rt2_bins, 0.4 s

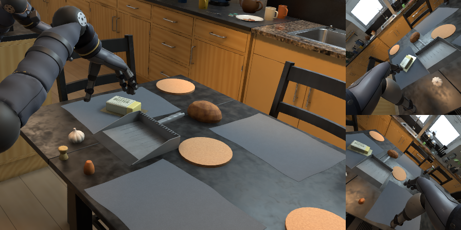R 503 -343 308, 0 0 -100, 100 0 0, 96, tips 15 -12 123, 21 106 124, 4 106 125, -13 107 122, -28 104 102. L 533 41 279, 0 0 -100, -100 0 0, 96, tips 15 12 123, 21 -106 124, 4 -106 125, -13 -107 122, -28 -104 102. Camera 3 -1147 711, 61 66 -44, 76 -65 7

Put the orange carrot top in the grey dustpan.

0 127 134 114 128 128 128 37 128 137 129 128 117 129 128 118 128 128 118 128 128 121 132 126 145 128 128 128 128 0 128 128 128 128 128 128 128 128 128 128 128 128 128 128 128
